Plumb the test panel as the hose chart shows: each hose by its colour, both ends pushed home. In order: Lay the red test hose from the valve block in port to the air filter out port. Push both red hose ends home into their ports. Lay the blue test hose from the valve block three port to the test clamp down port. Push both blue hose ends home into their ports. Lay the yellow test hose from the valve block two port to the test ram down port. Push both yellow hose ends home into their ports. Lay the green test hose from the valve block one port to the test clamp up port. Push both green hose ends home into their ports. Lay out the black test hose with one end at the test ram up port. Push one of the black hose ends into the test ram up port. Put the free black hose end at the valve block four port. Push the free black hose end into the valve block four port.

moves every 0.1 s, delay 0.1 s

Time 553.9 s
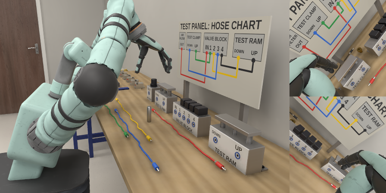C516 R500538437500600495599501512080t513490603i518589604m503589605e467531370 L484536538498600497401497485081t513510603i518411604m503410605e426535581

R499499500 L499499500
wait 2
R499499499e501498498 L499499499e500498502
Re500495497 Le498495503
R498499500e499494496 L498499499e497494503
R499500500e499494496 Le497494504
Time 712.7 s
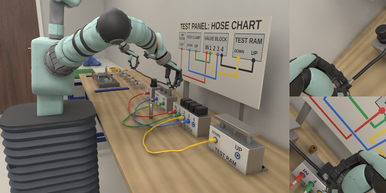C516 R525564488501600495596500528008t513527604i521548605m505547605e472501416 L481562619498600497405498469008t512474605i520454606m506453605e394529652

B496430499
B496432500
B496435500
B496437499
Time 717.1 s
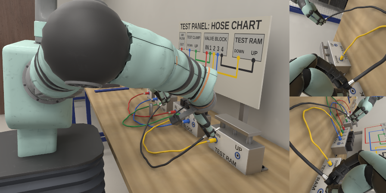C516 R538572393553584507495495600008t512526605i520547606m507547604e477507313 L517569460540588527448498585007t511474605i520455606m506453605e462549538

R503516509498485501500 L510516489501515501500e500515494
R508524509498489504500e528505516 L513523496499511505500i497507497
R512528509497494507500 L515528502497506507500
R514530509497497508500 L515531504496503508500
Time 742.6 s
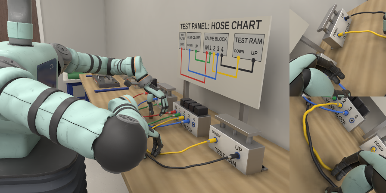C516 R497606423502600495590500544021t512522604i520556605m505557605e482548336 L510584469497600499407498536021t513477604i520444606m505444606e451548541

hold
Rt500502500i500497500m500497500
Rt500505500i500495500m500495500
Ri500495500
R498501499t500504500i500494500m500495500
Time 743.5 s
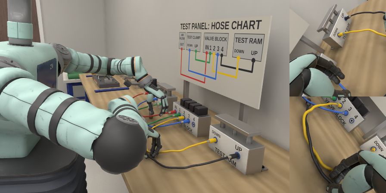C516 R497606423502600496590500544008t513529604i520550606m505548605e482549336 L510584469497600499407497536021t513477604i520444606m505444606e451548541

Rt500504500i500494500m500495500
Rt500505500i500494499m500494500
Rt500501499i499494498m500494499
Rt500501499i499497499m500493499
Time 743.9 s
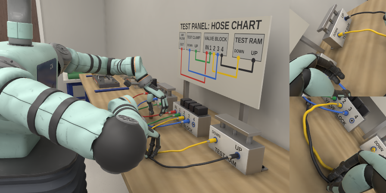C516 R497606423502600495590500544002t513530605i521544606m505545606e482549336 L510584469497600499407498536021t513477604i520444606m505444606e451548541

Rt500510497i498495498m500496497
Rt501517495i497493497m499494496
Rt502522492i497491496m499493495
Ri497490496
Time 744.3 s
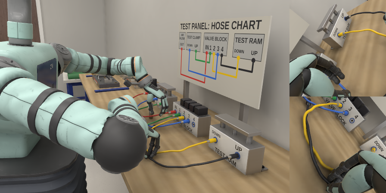C516 R497606423502600495590500544001t513529605i521543606m506543606e482548336 L510584469497600499407498536021t513477604i520444606m505444606e451548541

hold
hold
hold
hold
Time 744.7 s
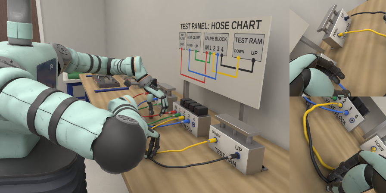C516 R497606422502600495590501544001t513529605i521543606m506543606e482548336 L510584469497600499407497536021t513477604i520444606m505444606e451548541

Rt500514495i500504501m499498498
hold
Ri500504501
Ri499504501
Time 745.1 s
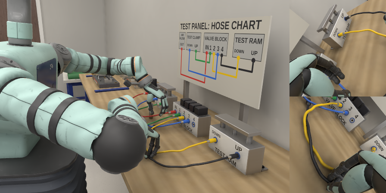C516 R497606422502600495590501544001t513530605i521544606m506544606e482548336 L510584469497600499407498536021t513477604i520444606m505444606e451548541

hold
Rt501513496i499504501m499497498
Ri499504501
hold
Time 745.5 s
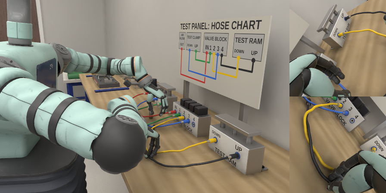C516 R497606423502600495590500544001t513532604i520546606m506545606e482549336 L510584469497600499407498536021t513477604i520444606m505444606e451548541

Ri499504501
hold
hold
Ri499504500
R500500499
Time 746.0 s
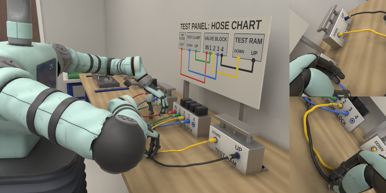C516 R497606423502600496590500545001t512533604i518547607m505546606e482549336 L510584469497600499407498536021t513477604i520444606m505444606e451548541

hold
hold
hold
R500500499501500497500t500499500i502493499m500499499
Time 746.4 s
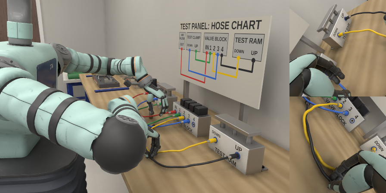C516 R497606423502600495590500545001t512534604i518549606m505546606e482549336 L510584469497600499407498536021t513477604i520444606m505444606e451548541

R499501499503500494500
R498501499503500496500i502492498
Rt500501500i500495499
Rt501508498i498494498m499495498
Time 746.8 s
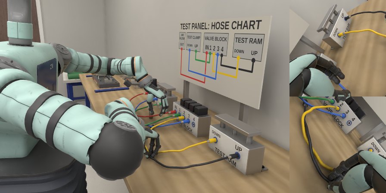C516 R498606423507600499589494544001t513532604i521545606m506547606e481550334 L510584469497600499407497536021t513477604i520444606m505444606e451548541

Rt501515494i497491496m499492496
Rt502520492i497489495m499490495
hold
hold
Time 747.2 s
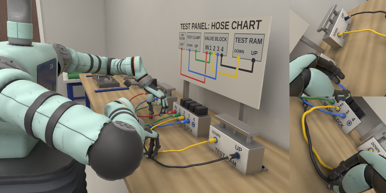C516 R497606423507600499589494544000t513533604i521545606m505546605e481551334 L510584469497600499407498536021t513477604i520444606m505444606e451548541

R501500491499505500500
R503500481499510500500
R504500477500512501500
R504500476500512501500
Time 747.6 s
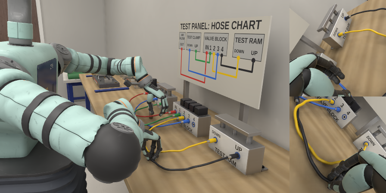C516 R499606418507600498593495536000t513533604i521545606m505546605e480551332 L510584469497600499407498536021t513477604i520444606m505444606e451548541

R504500476499512501500e495495489
R504500476499512501500e495494489
R505500476499512500500
R505500475499512500500
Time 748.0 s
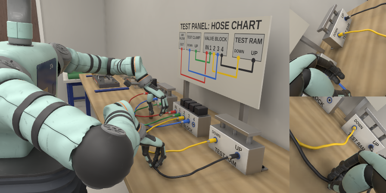C516 R501606408504600496598496518000t513533604i521544606m505546606e477549327 L510584469497600499407498536021t513477604i520444606m505444606e451548541

R505500475500511500500
R506500475500511500500
R506500475499512500500
R506500475499512500500
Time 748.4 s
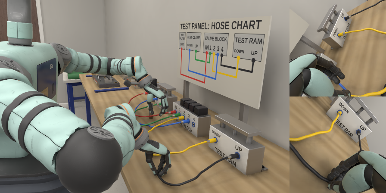C516 R504606397503600496600497501000t513533604i521544606m505546606e474547321 L510584469497600499407498536021t513477604i520444606m505444606e451548541

R505500477500511500500
R504500479500509500500
R502500487499506500500
hold
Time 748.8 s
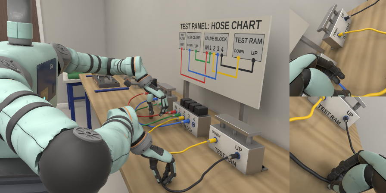C516 R506606388503600495599497486000t512533604i521544606m505546606e470546316 L510584469497600499407498536021t513477604i520444606m505444606e451548541

hold
hold
R501500499500501500500
R505500499500505500500
R510500500500509500500e508500510
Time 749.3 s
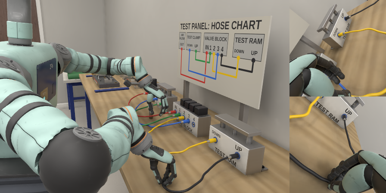C516 R506606388502600495599497484000t512533604i521544606m505546606e470546316 L510584469497600499407498536021t513477604i520444606m505444606e451548541

R513500501500510499500
R513500502500510499500
R512500502500511500500
R511499502500510500500
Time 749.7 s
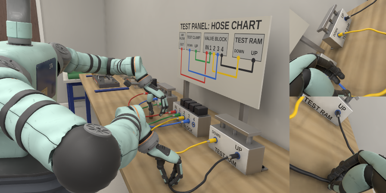C516 R511606388502600495596496471000t512533604i521543605m505546606e474546321 L510584469497600499407498536021t513477604i520444606m505444606e451548541

R507499501500506500500
hold
hold
hold
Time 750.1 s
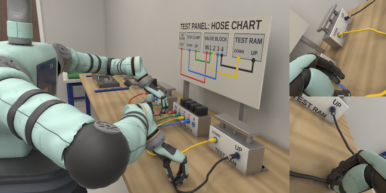C516 R515606389501600494592497462000t512533604i521543605m505546606e476547324 L510584469497600499407497536021t513477604i520444606m505444606e451548541

R501500498 L497500493500495500500t500502500i500498500m500498500
R502500496500499499500 L496503487500491500500
R502500495 L497503485500490499500
R503500494500499500500 L497503485500490499500
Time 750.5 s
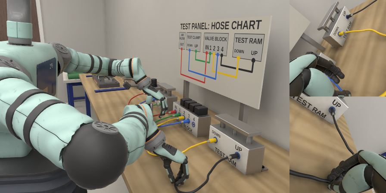C516 R515606388502600495593496463000t512533604i521543605m505546606e475546323 L509585466497600498404498527024t513479604i520442606m505442606e454549539

R503500494 L496503485501490500500
R502500495500499500500 L496503486500490500500
R502500495 L496503486500490500500
R502500495499499500500 L496503486500490500500
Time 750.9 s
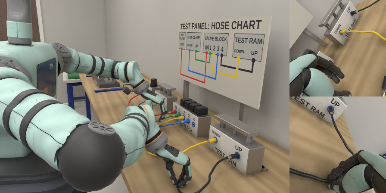C516 R517606386502600495593497464000t512533604i521543605m505546606e474546321 L507587460498600498401498512025t513479604i520442606m505442606e460550532

R503500495 L496503485500490500500
R503499495500499500500 L495503485500490500500
R502499495 L496503486500490500500
R502500495500499500500 L496503486500490500500
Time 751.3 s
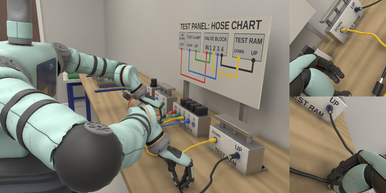C516 R518606384501600494594497465000t512533604i521543605m505546606e473545320 L505589454498600498400498496025t513479604i520442606m505442606e466551524

R502499496500498499500 L495502486500490500500
R502499496 L495502487501490500500
R502500495500499500500 L496503487501491500500
R502500496 L496503488500491500500
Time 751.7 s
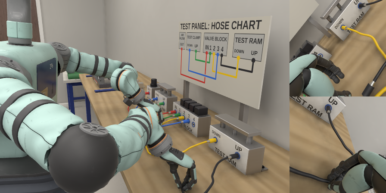C516 R519606383502600495594496467000t512533604i521543605m505546606e472545318 L503591448498600498402498480025t513479604i520442606m505442606e471550515

L497501492
R500499499
hold
hold
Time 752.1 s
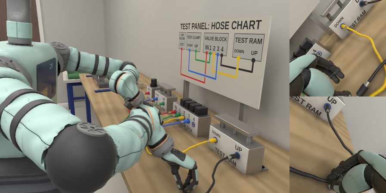C516 R520606382502600495595497468000t512533604i521543605m505546606e472544318 L502592446498600498403498474025t513479604i520442606m505442606e474549510

hold
L499499501500499500500
L501503495500498500500
L506510486500495500500e504511482
L508516482500494500500
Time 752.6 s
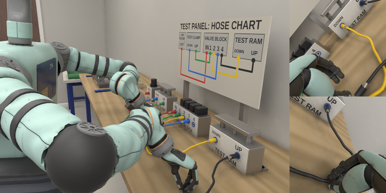C516 R520606382502600494595497468000t512533604i521543605m505546606e472544318 L503593444498600498404498472025t513479604i520442606m505442606e474549509

L506520485500495500500
L503519491
L501515497499499499500
L504509501
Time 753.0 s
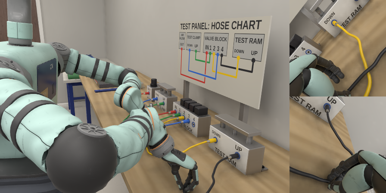C516 R520606382502600495595497468000t512533604i521543605m505546606e472544318 L506602438498600498406497466025t513479604i520442606m505442606e475555500

L509503504500501500500
L510500505
L506499505
L499498506499501499500
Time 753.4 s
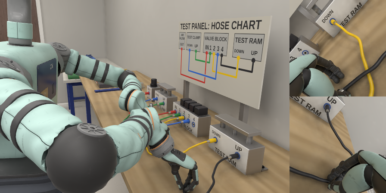C516 R520606382502600495595497468000t512533604i521543605m505546606e472544318 L509604440498600498406497466025t513479604i520442606m505442606e474557501

L493498507
L491498508500500500500
L493499509
L495500508
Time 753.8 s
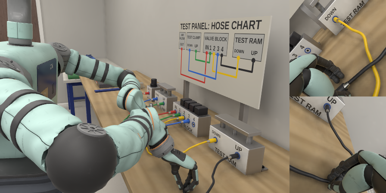C516 R520606382502600495595497468000t512533604i521543605m505546606e472544318 L507604443499600497406498467025t513479604i520442606m505442606e473557504

hold
hold
hold
L499499500
L499500501
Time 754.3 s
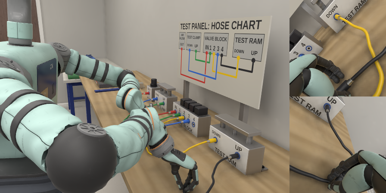C516 R520606382502600495595497468000t512533604i521543605m505546606e472544318 L507604444498600497406498467025t513479604i520442606m505442606e473557506

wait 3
L499500500
Li500500499
hold
L499500501
hold
Li500499501m500501500
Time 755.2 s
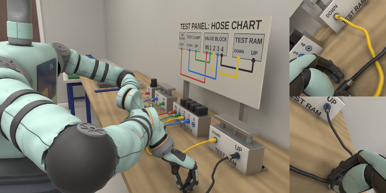C516 R520606382502600495595497468000t512533604i521543605m505546606e472544318 L507604444498600497406498467025t513479604i520442605m505442605e472557506

Lt500495500i500503501m500505500
L499501501
Li500506500m500505500
Lt500496500i500507500m500505500
Lt500496500i500507499m500505500
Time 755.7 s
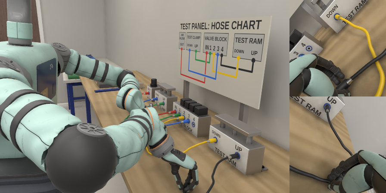C516 R520606382502600495595497468000t512533604i521543605m505546606e472544318 L507604445499600497406498467018t513475604i520443606m505447605e472557506

Li500508499m500505500
Lt499501500i500509499m500500499
hold
Lt500498499i500501499m500502499
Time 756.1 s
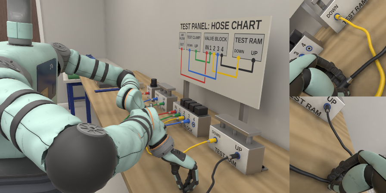C516 R520606382502600495595497468000t512533604i521543605m505546606e472544318 L507604445499600497406498467011t513474605i520451606m505449606e472557506

Lt501490497i499503498m500506498
Lt501483495i498506497m499508497
Lt502481493i498507497m499509496
Lt502482494
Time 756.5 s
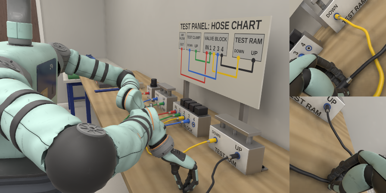C516 R520606382502600495595497468000t512533604i521543605m505546606e472545318 L507604444498600497406498467010t513473604i520452605m505450605e472558506

Lm500508497
Li499507498
L499498501
L499494501
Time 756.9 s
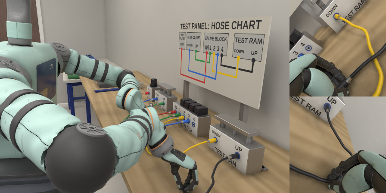C516 R520606382502600495595497468000t512533604i521543605m505546606e472545318 L507604444498600497406497467009t513473604i520452605m505451605e472558506

L499490500
L499489500
L499491501
hold
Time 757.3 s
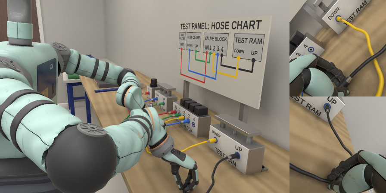C516 R520606382502600495595497468000t512533604i521543605m505546606e472544318 L507601444498600497406497467009t513472604i520451605m506450605e473555506

hold
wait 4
Li498508497m499509496
hold
hold
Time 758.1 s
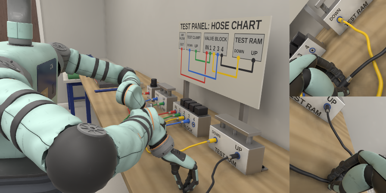C516 R520606382502600495595497468000t512533604i521543605m505546606e472544318 L507601445498600497406498467009t514472604i520451605m505450605e473555507

Rt503518492i496491496
Rt502508496i498500499m500499498
Rt501490500i501514501m501512500
Rt501479501i501520501m501519500
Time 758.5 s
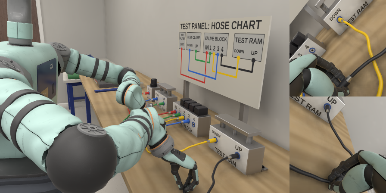C516 R520606382502600495595497468000t512533604i520544605m505548605e472544318 L507601445498600497406498467009t514472604i520451605m505451605e473555507

Rt501477501i500522500m500520500
Rt500478500m500512500
Rt501483499 L499499501
Rt501488498 Lt500484495
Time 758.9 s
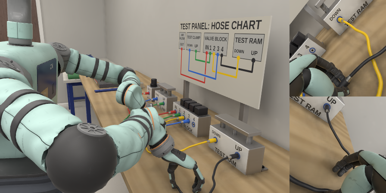C516 R520606382502600495595497468043t512512605i520566605m505568605e472544318 L507601445498600497406498467009t514472604i520451605m505451605e473555507

hold
hold
Rt500499500
Rt500502501
Rt500504501
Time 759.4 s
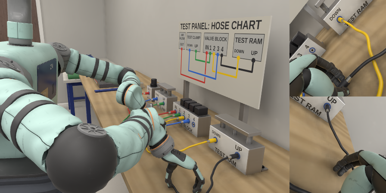C516 R520606382502600495595497468052t513503603i520568605m506568605e472545318 L507601445498600497406498467009t513472604i519451605m505451605e473555507

Rt500505501
Rt500505501
Rt500506501
Rt500506500
R500498500t500507500
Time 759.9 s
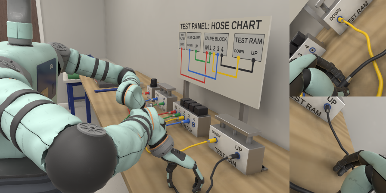C516 R520606382502600495595497468048t513507604i520568605m506568605e472544318 L507601445498600497406498467009t513472604i519451605m505451605e473555507

R500496500 L499498501500501500500
R499492500t499505500 L501495502502506500500
R498488501t499502500 L502492503504511500500
R498485501t500499500 L503491504505515500500
